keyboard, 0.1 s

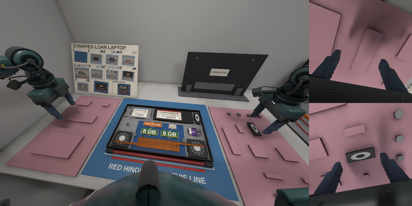R 438 341 267, 0 100 0, 14 0 99, 75. L -381 311 316, 0 100 0, 0 0 100, 75. Base. Head -2 41. Camera 402, 0 66 75, 100 0 0

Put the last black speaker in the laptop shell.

-
